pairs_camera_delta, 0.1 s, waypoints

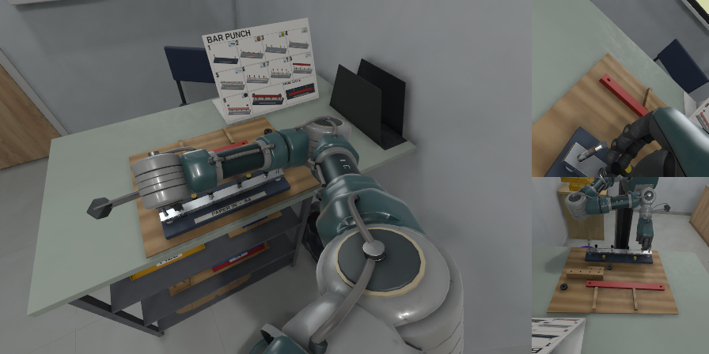R -214 59 560, 2 61 79, -47 -69 55, 11, tips 16 32 124, 25 57 125, 7 59 126, -10 43 56, -22 42 51. Base. Camera 1348, 0 -65 -76

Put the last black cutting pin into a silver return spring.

position x=+1 y=-6 z=-6 rotation rx=-0.2 ry=-0.1 rz=+0.2 grip=+11 thumb thumb_x=+0 thumb_y=-7 thumb_z=+0 index index_x=+0 index_y=+10 index_z=+0 middle middle_x=+0 middle_y=+9 middle_z=+0 ring ring_x=+0 ring_y=-2 ring_z=+4 little little_x=+0 little_y=-1 little_z=+3 | base forward=+0 left=+0 turn_left=+0.0
